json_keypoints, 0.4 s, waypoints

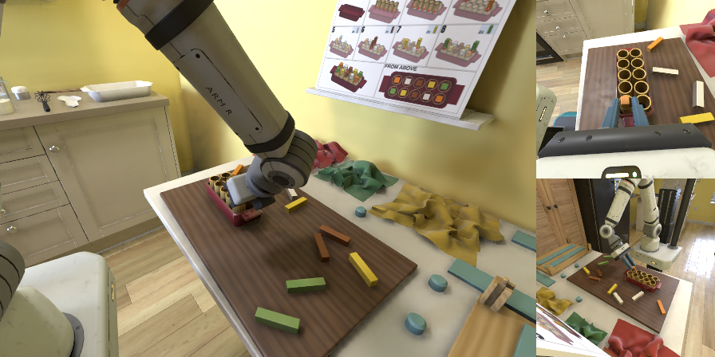R 459 108 89, -7 70 -71, 100 9 0, 21. Camera 285 -316 404, 43 75 -51, 87 -49 1
{"arm": {"points": [467.1, 23.2, 174.1, 438.7, 105.8, 89.3, 479.7, 109.5, 89.1]}}

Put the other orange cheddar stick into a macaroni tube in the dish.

{"arm": {"points": [468.3, 31.3, 196.1, 441.3, 112.4, 109.5, 482.4, 115.4, 109.2]}}
